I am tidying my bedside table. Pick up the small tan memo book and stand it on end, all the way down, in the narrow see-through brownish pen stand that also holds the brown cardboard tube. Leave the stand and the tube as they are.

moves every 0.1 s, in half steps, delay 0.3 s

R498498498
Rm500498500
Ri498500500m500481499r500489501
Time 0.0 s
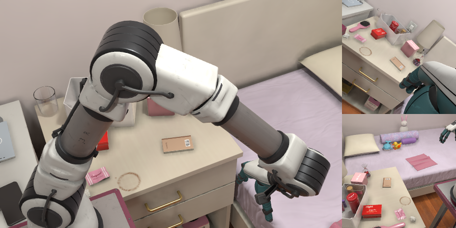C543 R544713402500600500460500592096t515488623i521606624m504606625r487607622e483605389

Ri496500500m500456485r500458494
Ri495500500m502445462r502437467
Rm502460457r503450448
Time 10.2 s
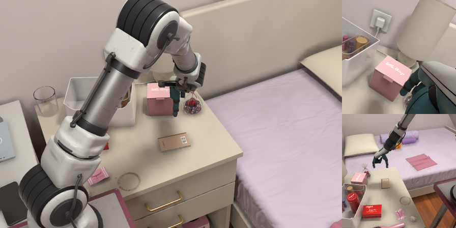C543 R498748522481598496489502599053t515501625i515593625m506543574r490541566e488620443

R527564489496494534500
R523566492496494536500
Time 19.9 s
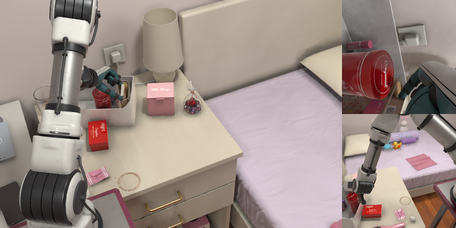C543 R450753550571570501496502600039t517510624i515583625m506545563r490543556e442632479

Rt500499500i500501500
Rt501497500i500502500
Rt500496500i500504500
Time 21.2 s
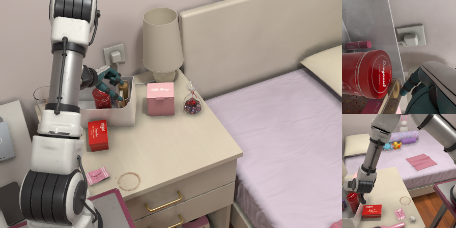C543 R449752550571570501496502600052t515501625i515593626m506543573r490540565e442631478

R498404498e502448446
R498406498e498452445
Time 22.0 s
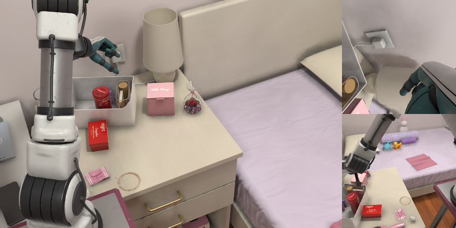C543 R450721550571570501496502600052t515501625i515593626m506543574r490540566e441613460

hold
hold
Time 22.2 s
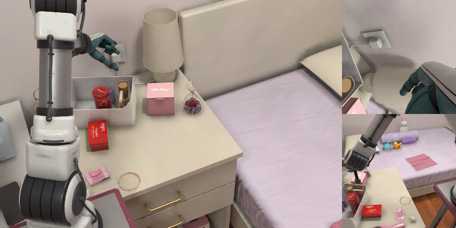C543 R450719550571570501496502600052t515501625i515593626m506543574r490540566e440612458

hold
hold
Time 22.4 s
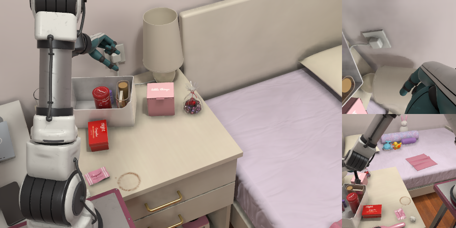C543 R450719550571570501496502600052t515501625i515593626m506543574r490540566e440612458

hold
hold
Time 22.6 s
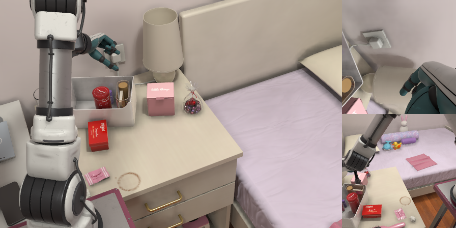C543 R450719550571570501496502600052t515501625i515593626m506543574r490540566e440612458

hold
hold
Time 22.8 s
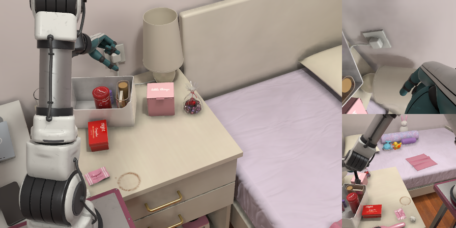C543 R450719550571570501496502600052t515501625i515593626m506543574r490540566e440612458

hold
hold
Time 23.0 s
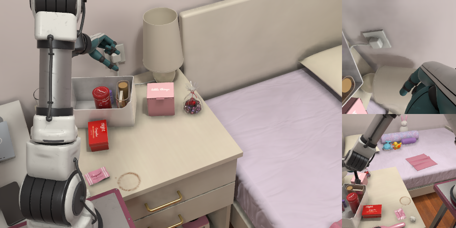C543 R450719550571570501496502600052t515501625i515593626m506543574r490540566e440612458

done
